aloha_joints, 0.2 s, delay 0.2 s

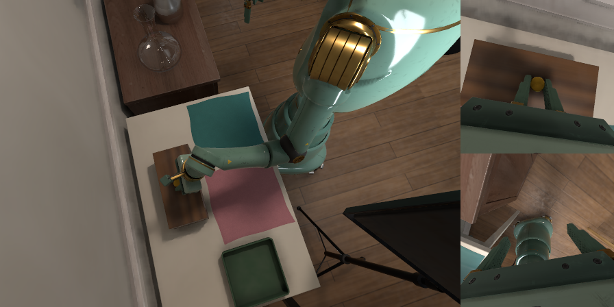R joints 89 33 -110 111 -126 84 -124, 392 -128 961, 0 0 -100, 0 -100 0, 110. L joints -4 14 49 111 48 -104 35, 294 599 927, 36 35 -87, 70 -71 0, 25. Torso joints 423. Base. Camera 81 637 1738, 13 -25 -96, -88 -48 0
[-0.068, 0.248, 0.860, 1.940, 0.834, -1.815, 0.612, 0.23, 1.552, 0.577, -1.917, 1.929, -2.202, 1.462, -2.163, 1.00, 0.423, 0.000, 0.000, 0.000]

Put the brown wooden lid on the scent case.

[-0.079, 0.241, 0.851, 1.915, 0.807, -1.760, 0.589, 0.00, 1.552, 0.577, -1.917, 1.929, -2.202, 1.462, -2.163, 1.00, 0.423, 0.000, 0.000, 0.000]
